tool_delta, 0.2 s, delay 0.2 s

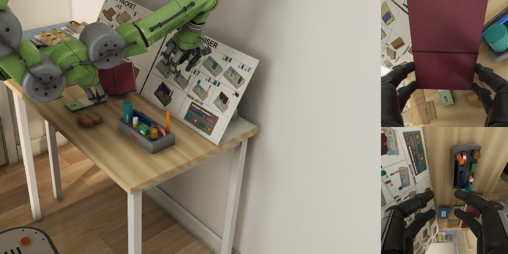R 1 623 1342, -23 94 25, -75 0 -67, 32, tips 18 -24 147, 18 24 147, -18 24 147, -18 -24 147. L -249 727 1403, 28 66 70, 20 67 -71, 92, tips 18 54 147, 18 -54 147, -18 -54 147, -18 54 147. Base. Camera 878, 3 53 85, 100 -6 0

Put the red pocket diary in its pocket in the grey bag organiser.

R500500500500500500499t500500500i500500500m500500500r500500500 L530482509521522521485t500478499i500536497m500536497r500461496 B500500500
